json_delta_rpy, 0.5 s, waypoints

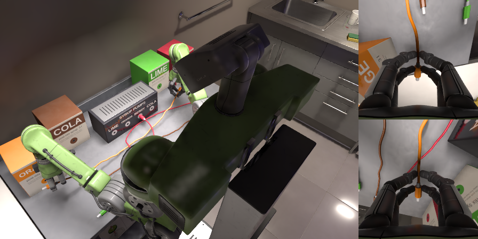R 537 -391 98, 1 -3 -100, 92 40 -1, 2, tips 18 -8 147, 18 10 147, -18 13 146, -18 -14 146. L 484 325 125, 0 4 -100, -96 26 1, 2, tips 19 8 147, 18 -10 147, -18 -14 145, -18 13 146. Base. Camera -165 403 1025, 44 -52 -73, -73 -68 4

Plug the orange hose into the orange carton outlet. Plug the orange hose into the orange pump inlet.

{"right": {"position": {"x": -22.1, "y": 90.0, "z": 35.2}, "rotation": {"roll": -0.4, "pitch": 0.7, "yaw": 18.4}, "grip": 0.00, "thumb": {"thumb_x": 0.0, "thumb_y": 29.4, "thumb_z": -18.6}, "index": {"index_x": 0.0, "index_y": -40.3, "index_z": -27.4}, "middle": {"middle_x": 0.0, "middle_y": -38.3, "middle_z": -23.8}, "ring": {"ring_x": 0.0, "ring_y": 36.8, "ring_z": -22.6}}, "left": {"position": {"x": 0.5, "y": 14.9, "z": 11.6}, "rotation": {"roll": 0.4, "pitch": 0.1, "yaw": -21.2}, "grip": 0.00, "thumb": {"thumb_x": -0.1, "thumb_y": -29.7, "thumb_z": -18.9}, "index": {"index_x": 0.0, "index_y": 40.1, "index_z": -27.2}, "middle": {"middle_x": 0.0, "middle_y": 36.8, "middle_z": -22.3}, "ring": {"ring_x": 0.0, "ring_y": -37.9, "ring_z": -23.6}}, "base": {"forward": 0.1, "left": -0.1, "turn_left": 0.0}}
